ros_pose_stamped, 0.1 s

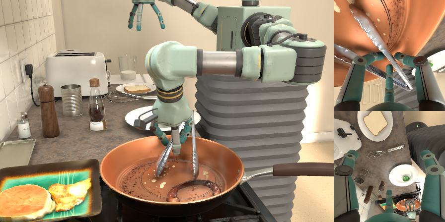R 401 -191 320, 0 0 -100, -64 77 0, 142, tips 0 -82 147, 71 41 147, -71 41 147. L 395 455 74, -13 -32 -94, 85 -52 7, 29, tips 0 22 147, 19 -11 147, -20 -11 147. Camera 537 1201 414, -16 -94 -32, -99 16 0
right_pose: {position: {x: 0.4010, y: -0.1909, z: 0.3200}, orientation: {x: 0.341, y: -0.940, z: -0.002, w: 0.001}}
right_gripper: {position: 0.1421}
right_thumb: {thumb_x: 0.0000, thumb_y: -0.0818, thumb_z: 0.1467}
right_index: {index_x: 0.0707, index_y: 0.0408, index_z: 0.1467}
right_middle: {middle_x: -0.0708, middle_y: 0.0408, middle_z: 0.1467}
left_pose: {position: {x: 0.3946, y: 0.4546, z: 0.0744}, orientation: {x: 0.861, y: 0.476, z: -0.136, w: 0.113}}
left_gripper: {position: 0.0287}
left_thumb: {thumb_x: 0.0000, thumb_y: 0.0221, thumb_z: 0.1468}
left_index: {index_x: 0.0190, index_y: -0.0109, index_z: 0.1468}
left_middle: {middle_x: -0.0200, middle_y: -0.0114, middle_z: 0.1467}

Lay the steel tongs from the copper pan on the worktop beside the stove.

right_pose: {position: {x: 0.4010, y: -0.1909, z: 0.3200}, orientation: {x: 0.341, y: -0.940, z: -0.002, w: 0.000}}
right_index: {index_x: 0.0707, index_y: 0.0407, index_z: 0.1468}
right_middle: {middle_x: -0.0707, middle_y: 0.0407, middle_z: 0.1468}
left_gripper: {position: 0.0189}
left_thumb: {thumb_x: 0.0000, thumb_y: 0.0171, thumb_z: 0.1468}
left_index: {index_x: 0.0140, index_y: -0.0079, index_z: 0.1468}
left_middle: {middle_x: -0.0150, middle_y: -0.0084, middle_z: 0.1467}
